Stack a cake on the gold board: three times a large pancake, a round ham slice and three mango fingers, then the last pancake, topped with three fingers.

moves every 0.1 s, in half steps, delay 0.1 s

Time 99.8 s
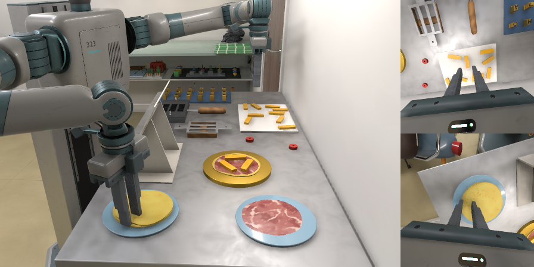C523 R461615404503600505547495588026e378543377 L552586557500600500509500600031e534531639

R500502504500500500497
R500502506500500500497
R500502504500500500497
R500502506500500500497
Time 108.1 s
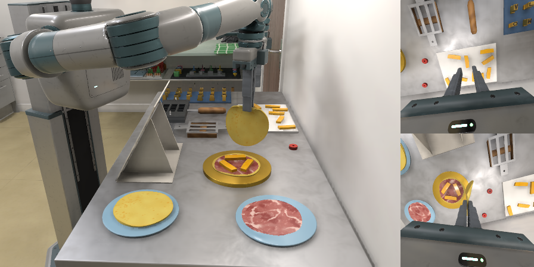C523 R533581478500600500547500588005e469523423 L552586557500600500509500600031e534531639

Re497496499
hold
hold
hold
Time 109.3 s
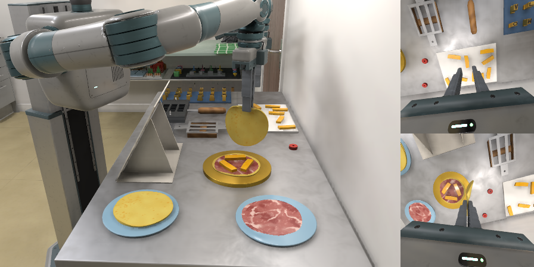C523 R533581478500600500547500588005e469523423 L552586557500600500509500600031e534531639

R497520497
R496528495
R494532490502500499500
R489534485504500498500
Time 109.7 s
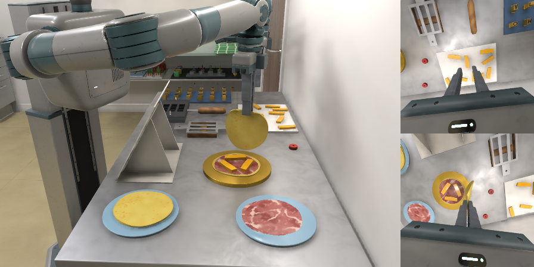C523 R533585477500600500547500588005e469524422 L552586557500600500509500600031e534531639

R487530479506500498500
R485528476506500498500
R484526472507500497500
R482524473507500495500
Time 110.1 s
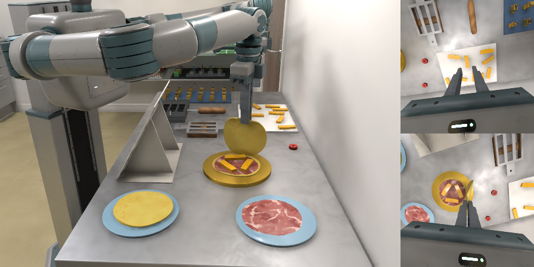C523 R531590474501600503547497588005e466529417 L552586557500600500509500600031e534531639

R484522472508500494500
R481522471508500494500
R481524471509500496500
R481524471509500496500
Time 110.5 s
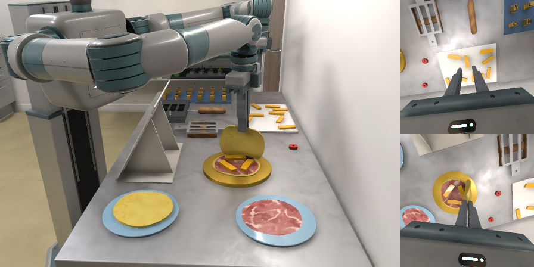C523 R529594470504600507546492588005e462532412 L552586557500600500509500600031e534531639

R482522473509500496500
R482522473509500496500
R482522473511500495500
R484522472510500494500
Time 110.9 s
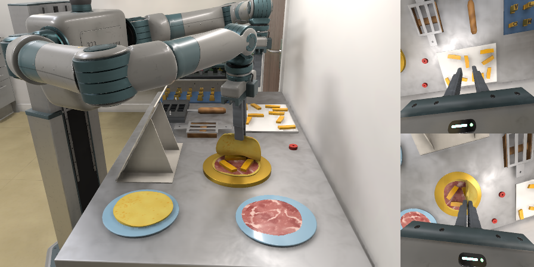C523 R527598466506599511546487588005e457536406 L552586557500600500509500600031e534531639

R484522472510502494500
R484524472508502494500
R483522470508500494500
R481524471509500496500
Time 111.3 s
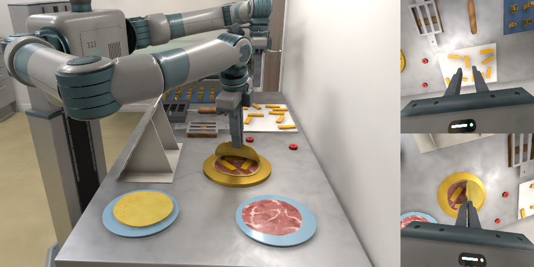C523 R524602461509598517546481587004e449541400 L552586557500600500509500600031e534531639

R481522471509500496500
R482522473509500496500
R484518478
R489516483505500496500
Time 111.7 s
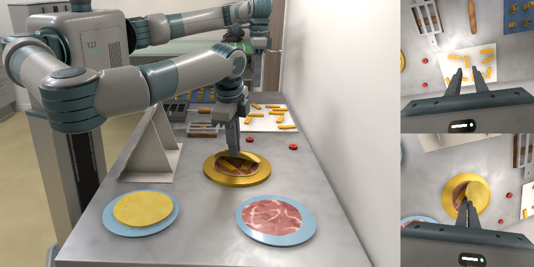C523 R522606457511597522546475586004e443545396 L552586557500600500509500600031e534531639

hold
R495504493
R497500497
hold
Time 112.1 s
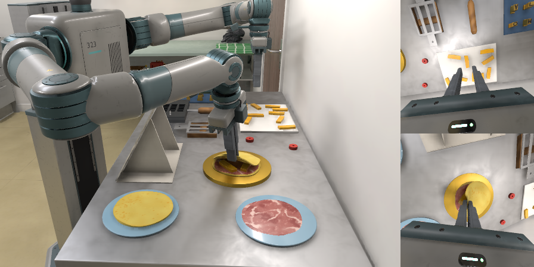C523 R521607455512597523545474585004e441546394 L552586557500600500509500600031e534531639

hold
R497500497502500499500
R493502494
R491506489504500498500
R489508485506500498500
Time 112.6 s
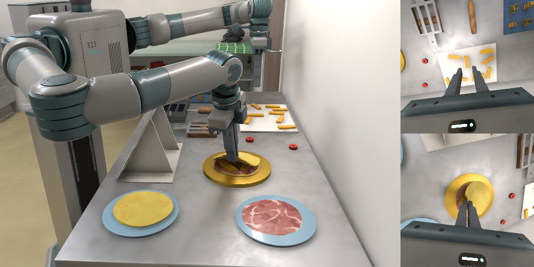C523 R521607455512596523545474585004e441546394 L552586557500600500509500600031e534531639

R488510481506500498500
R488510481506500498500
R489508483506500498500
R491506489
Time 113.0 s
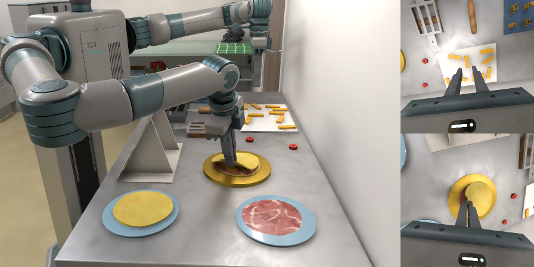C523 R520609452514596526545471584004e437548392 L552586557500600500509500600031e534531639

hold
hold
hold
hold
R497498499499500498532
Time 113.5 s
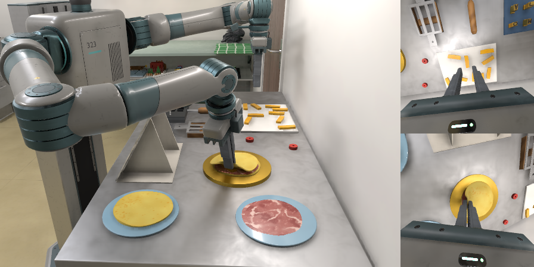C523 R519610451514595527545469584004e435549391 L552586557500600500509500600031e534531639

hold
hold
hold
hold
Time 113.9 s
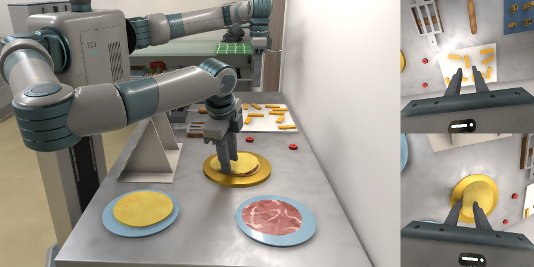C523 R519610451515595527544469584036e435549391 L552586557500600500509500600031e534531639

hold
R497496499
R497490497
R495484493498500501500
R494476490495500504500
R493470488493500505500
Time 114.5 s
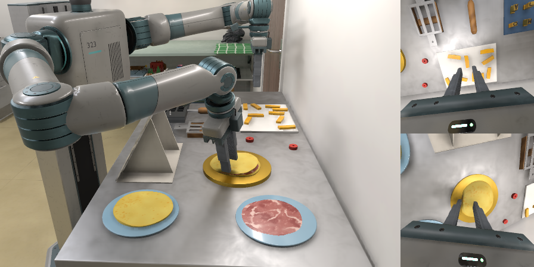C523 R519609450514595527545470584036e435549391 L552586557500600500509500600031e534531639

R494464485493500505500e510468504
R493464483493500503500
R494470485494500502500
R494480490494500502500
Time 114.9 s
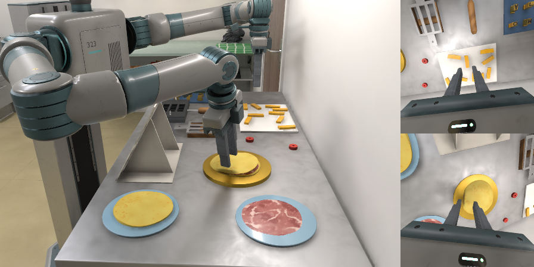C523 R518604448512597523545474585036e436545391 L552586557500600500509500600031e534531639

hold
hold
hold
hold
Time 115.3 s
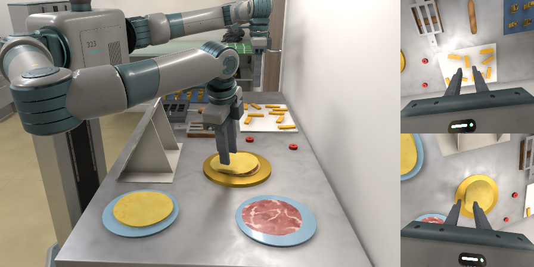C523 R518602447511597521545476586036e436542391 L552586557500600500509500600031e534531639

R501496487
R505496472496500502500
R511492450494500502500
R517492432491500504500
R522492413489500505500
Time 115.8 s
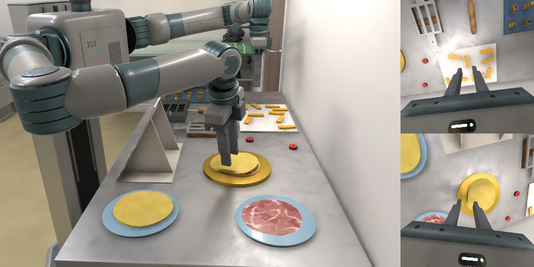C523 R519602444511597520546477586036e436542391 L552586557500600500509500600031e534531639

R525492399487500505500
R525496390486500508500
R526502387486500508500
R527508389485500506500
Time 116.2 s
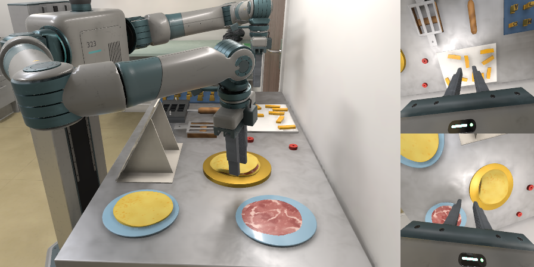C523 R523601429507599514546484587036e437540392 L552586557500600500509500600031e534531639

R526516391487500505500
R526522391489500505500
R524528392489500505500
R521530405491500504500
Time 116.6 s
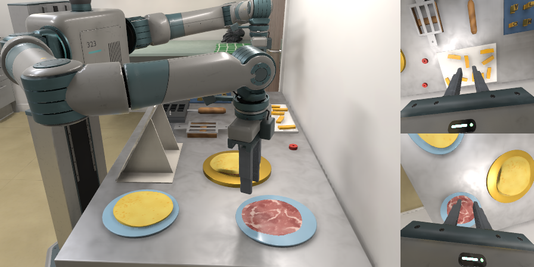C523 R527603412503600508546491588036e440540394 L552586557500600500509500600031e534531639

R519528421490500502500
R514522440
R509516459494500500500
R503508477
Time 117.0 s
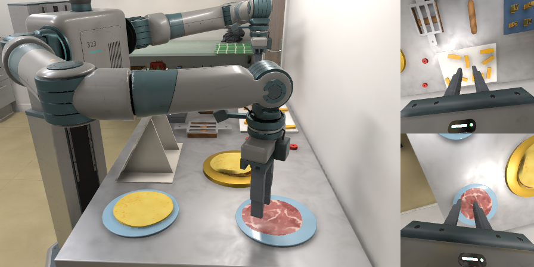C523 R531607398501600504547496588036e444541396 L552586557500600500509500600031e534531639

hold
hold
hold
hold
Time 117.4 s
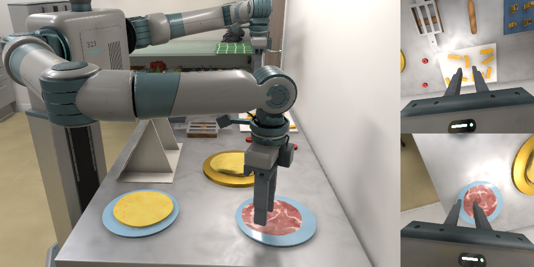C523 R531609395501600503547497588036e445541397 L552586557500600500509500600031e534531639

hold
hold
R498498501
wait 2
R498504501
R498512501
R500520500
R502524499
R502524499
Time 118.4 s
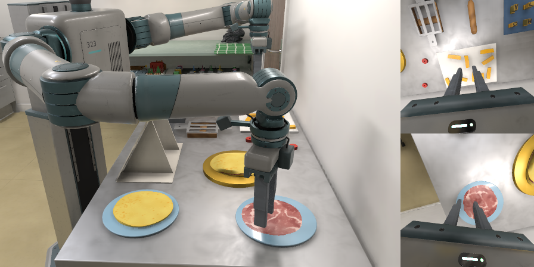C523 R531610395501600502547497588036e445542397 L552586557500600500509500600031e534531639

R503522501
R503520501
R501518502
R500514500
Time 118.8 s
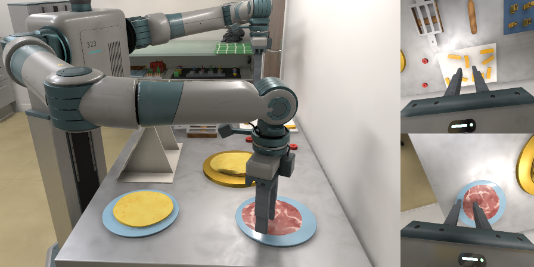C523 R532614395501600503547497588036e446544397 L552586557500600500509500600031e534531639

R500510500
hold
R498504501
hold
